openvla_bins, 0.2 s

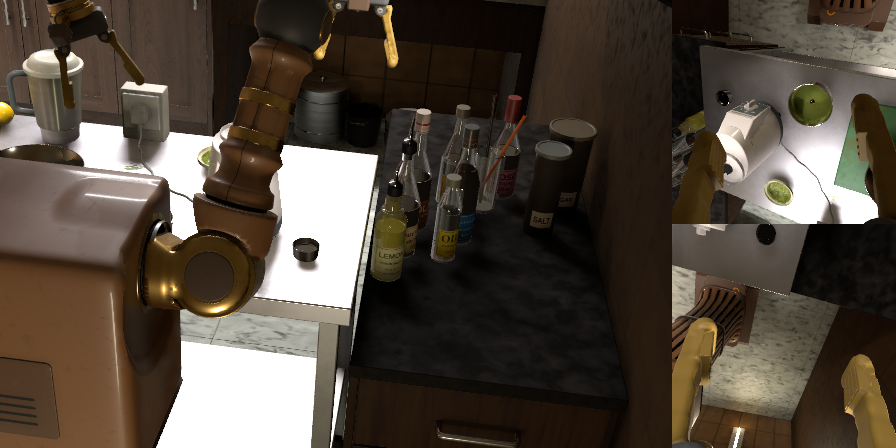R 32 -268 1437, -7 85 52, 99 12 -7, 100. L -371 -216 1454, 27 86 42, -93 34 -10, 100. Camera 1857, 6 -85 -52

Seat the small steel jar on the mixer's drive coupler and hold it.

128 128 128 128 128 128 255 124 140 137 121 121 105 255
